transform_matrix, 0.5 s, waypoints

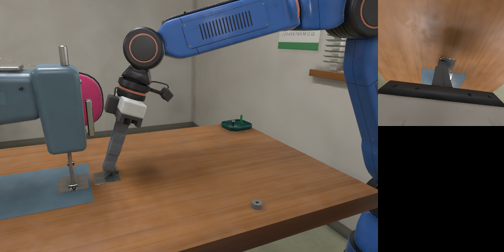R 469 721 20, 0 34 -94, -100 0 0, 0. Camera -123 775 299, 88 -37 -30, -39 -92 2
matrix: -0.003 -1.000 -0.001 0.469 -0.940 0.003 0.340 0.721 -0.340 0.002 -0.940 0.020; gripper: 0.000

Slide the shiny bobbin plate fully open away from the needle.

matrix: -0.007 -1.000 0.000 0.468 -0.941 0.006 0.339 0.683 -0.339 0.003 -0.941 0.020
